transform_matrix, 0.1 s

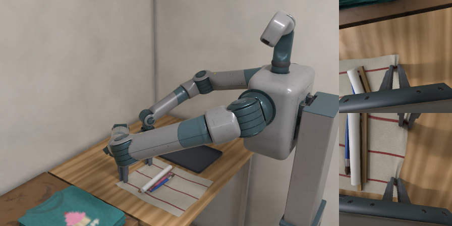R 664 4 13, 0 0 -100, 100 -4 0, 12. L 673 189 13, 1 0 -100, 100 -4 1, 16. Base. Camera -277 1184 985, 51 -75 -42, -82 -57 0
right matrix: 0.037 0.999 0.005 0.664 0.999 -0.037 0.000 0.004 0.000 0.005 -1.000 0.013; gripper: 0.012
left matrix: 0.042 0.999 0.005 0.673 0.999 -0.042 0.000 0.189 0.000 0.005 -1.000 0.013; gripper: 0.016
base: 0.000 0.000 0.000

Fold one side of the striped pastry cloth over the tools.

right matrix: 0.037 0.999 0.005 0.661 0.999 -0.037 0.002 0.004 0.002 0.005 -1.000 0.011; gripper: 0.011
left matrix: 0.041 0.999 0.000 0.671 0.999 -0.041 0.004 0.190 0.004 -0.001 -1.000 0.011; gripper: 0.013
